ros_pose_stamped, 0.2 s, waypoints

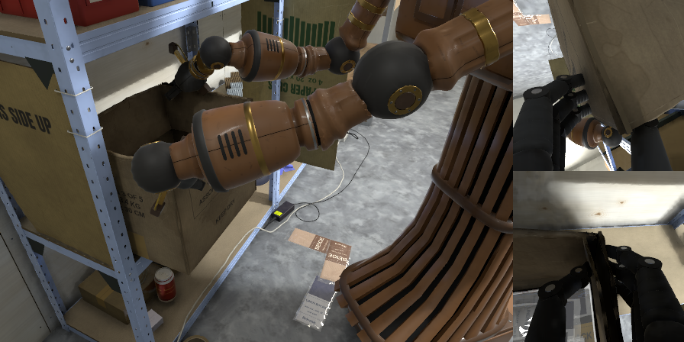R 574 -509 766, 40 -64 -65, -76 -63 16, 7, tips 0 -12 145, 23 14 147, 0 13 147, -23 12 146. L 605 -140 768, -26 -81 -52, 78 -50 38, 11, tips 0 11 144, 23 -23 146, 0 -18 147, -23 -12 146. Camera 680 536 1204, -26 -78 -57, -95 32 0
right_pose: {position: {x: 0.5738, y: -0.5088, z: 0.7661}, orientation: {x: 0.837, y: -0.354, z: 0.341, w: 0.240}}
right_gripper: {position: 0.0069}
right_thumb: {thumb_x: 0.0000, thumb_y: -0.0121, thumb_z: 0.1446}
right_index: {index_x: 0.0230, index_y: 0.0135, index_z: 0.1467}
right_middle: {middle_x: 0.0000, middle_y: 0.0125, middle_z: 0.1466}
right_ring: {ring_x: -0.0230, ring_y: 0.0116, ring_z: 0.1459}
left_pose: {position: {x: 0.6047, y: -0.1396, z: 0.7681}, orientation: {x: 0.805, y: 0.337, z: -0.319, w: 0.370}}
left_gripper: {position: 0.0111}
left_thumb: {thumb_x: 0.0000, thumb_y: 0.0109, thumb_z: 0.1443}
left_index: {index_x: 0.0230, index_y: -0.0231, index_z: 0.1455}
left_middle: {middle_x: 0.0000, middle_y: -0.0178, middle_z: 0.1466}
left_ring: {ring_x: -0.0230, ring_y: -0.0123, ring_z: 0.1462}

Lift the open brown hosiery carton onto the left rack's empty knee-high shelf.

right_pose: {position: {x: 0.5732, y: -0.5081, z: 0.7683}, orientation: {x: 0.837, y: -0.354, z: 0.342, w: 0.241}}
right_gripper: {position: 0.0000}
right_thumb: {thumb_x: 0.0000, thumb_y: 0.0080, thumb_z: 0.1342}
right_index: {index_x: 0.0230, index_y: 0.0013, index_z: 0.1425}
right_middle: {middle_x: 0.0000, middle_y: 0.0000, middle_z: 0.1418}
right_ring: {ring_x: -0.0230, ring_y: -0.0003, ring_z: 0.1411}
left_pose: {position: {x: 0.6058, y: -0.1389, z: 0.7701}, orientation: {x: 0.804, y: 0.337, z: -0.316, w: 0.375}}
left_gripper: {position: 0.0000}
left_thumb: {thumb_x: 0.0000, thumb_y: -0.0087, thumb_z: 0.1338}
left_index: {index_x: 0.0230, index_y: -0.0118, index_z: 0.1421}
left_middle: {middle_x: 0.0000, middle_y: -0.0061, middle_z: 0.1431}
left_ring: {ring_x: -0.0230, ring_y: -0.0010, ring_z: 0.1418}
